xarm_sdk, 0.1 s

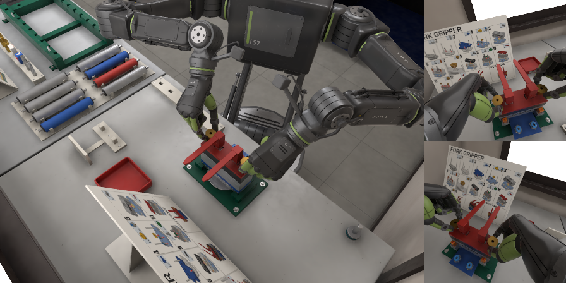R 492 -54 142, 14 41 -90, 94 -33 0, 10, tips 15 30 124, 15 64 125, 7 45 62, -10 43 56, -22 42 51. L 544 57 141, -15 -42 -90, -95 32 1, 10, tips 15 -29 124, 15 -63 125, 7 -45 63, -10 -43 56, -22 -42 51. Base. Camera 931 105 757, -55 -19 -81, -34 94 1
right.set_servo_cartesian([492.1, -53.9, 142.2, -179.8, -26.0, 70.5])
right.set_gripper_position(85)
right.move_thumb(15.4, 29.5, 124.3)
right.move_index(15.1, 63.5, 125.4)
right.move_middle(6.6, 44.8, 62.3)
right.move_ring(-9.7, 43.4, 55.6)
right.move_little(-21.8, 41.8, 50.9)
left.set_servo_cartesian([543.9, 57.0, 141.5, 179.5, -26.1, -108.4])
left.set_gripper_position(90)
left.move_thumb(14.8, -28.7, 123.7)
left.move_index(15.2, -63.1, 125.1)
left.move_middle(6.6, -44.7, 63.0)
left.move_ring(-10.0, -43.4, 55.8)
left.move_little(-22.0, -42.1, 51.0)
base.move(0.0, 0.0, 0.0)

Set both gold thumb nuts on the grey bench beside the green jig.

right.set_servo_cartesian([491.7, -53.7, 147.8, -179.8, -26.0, 69.0])
right.set_gripper_position(0)
right.move_thumb(17.3, 49.0, 118.1)
right.move_index(19.2, 43.1, 117.7)
right.move_ring(-9.9, 42.8, 55.8)
right.move_little(-21.4, 41.8, 51.0)
left.set_servo_cartesian([543.5, 57.4, 147.3, 179.4, -26.2, -109.9])
left.set_gripper_position(0)
left.move_thumb(16.7, -46.3, 118.1)
left.move_index(18.2, -44.1, 118.1)
left.move_middle(6.5, -44.7, 63.0)
left.move_ring(-10.1, -43.7, 55.5)
left.move_little(-21.6, -42.1, 51.1)
